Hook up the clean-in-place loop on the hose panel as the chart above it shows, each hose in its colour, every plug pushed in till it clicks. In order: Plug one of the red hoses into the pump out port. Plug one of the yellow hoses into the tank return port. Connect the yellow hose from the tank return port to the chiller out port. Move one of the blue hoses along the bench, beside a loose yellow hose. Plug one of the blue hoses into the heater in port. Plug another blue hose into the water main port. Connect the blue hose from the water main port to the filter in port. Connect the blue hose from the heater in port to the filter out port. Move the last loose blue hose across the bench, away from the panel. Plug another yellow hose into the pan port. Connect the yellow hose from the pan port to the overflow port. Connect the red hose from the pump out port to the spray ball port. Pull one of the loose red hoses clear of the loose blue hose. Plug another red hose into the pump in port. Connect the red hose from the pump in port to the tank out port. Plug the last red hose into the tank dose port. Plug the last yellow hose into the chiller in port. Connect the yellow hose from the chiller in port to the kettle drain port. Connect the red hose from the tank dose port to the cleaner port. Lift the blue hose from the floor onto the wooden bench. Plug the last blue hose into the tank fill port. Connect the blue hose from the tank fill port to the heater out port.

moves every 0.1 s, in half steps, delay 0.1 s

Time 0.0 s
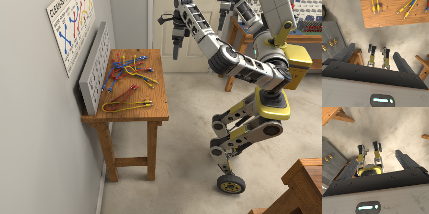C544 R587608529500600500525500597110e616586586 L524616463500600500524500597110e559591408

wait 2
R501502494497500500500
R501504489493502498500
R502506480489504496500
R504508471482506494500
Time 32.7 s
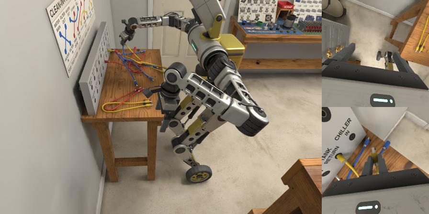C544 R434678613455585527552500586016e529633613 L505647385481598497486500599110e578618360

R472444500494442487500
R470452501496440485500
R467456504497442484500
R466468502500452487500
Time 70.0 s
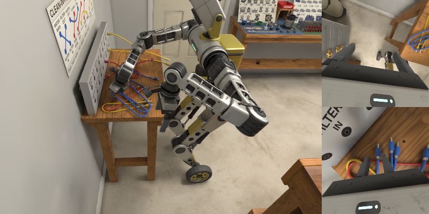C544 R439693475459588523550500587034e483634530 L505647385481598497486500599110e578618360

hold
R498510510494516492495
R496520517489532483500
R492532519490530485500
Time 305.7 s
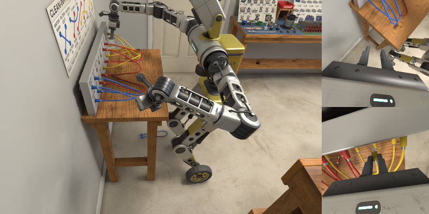C544 R420663593481598498493500600016e503614597 L488646402469583547583500556030e573622360

R492502499
R490500500
R490498500
R487498500
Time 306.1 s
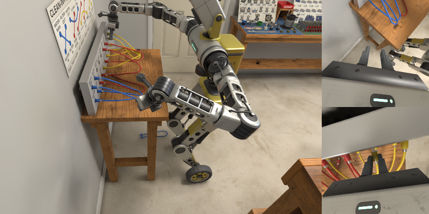C544 R418664593480598499494500600016e501614595 L488646402469583547583500556030e573622360

R487500500
R484500500
R482500500
R482500500
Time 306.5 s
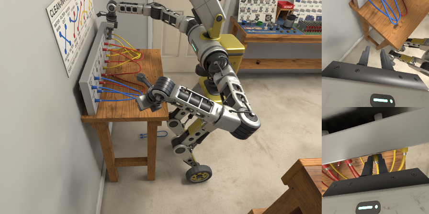C544 R416663593481598498493500600016e498614592 L488646402468583547583500556030e573622360

R480502501
R482502500
R487502500501500504500
hold
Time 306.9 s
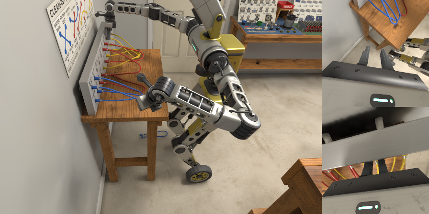C544 R414663593482598498493500600016e496614590 L489646401468583547583500556030e573622360

hold
R498500501
R504500502
R506500501
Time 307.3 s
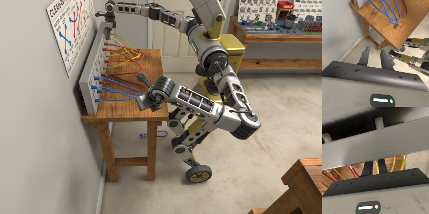C544 R414663593480598499493500600016e497614591 L488646401469583547583500556030e573622360

hold
hold
R503500500499500498514
R503496500
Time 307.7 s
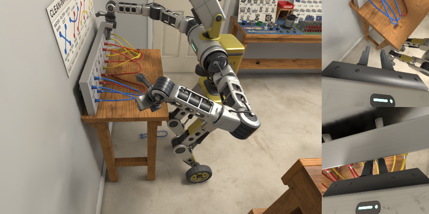C544 R414663593479598499493500600016e498614592 L488646401469583547583500556030e573622360

R509472498e508482504
R515452487501502502500 Le502496499
R526462456501512507500
R531486421500522510500
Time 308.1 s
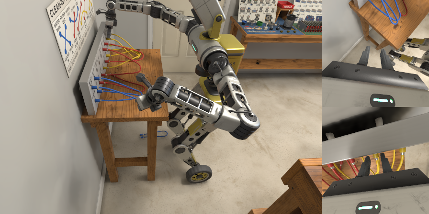C544 R417657591478598499495500600030e502610596 L488646401469583547583500556030e573622360

R532504404500526513500
R531510397500528516504
R533512395500528516500
R535512394501528514500
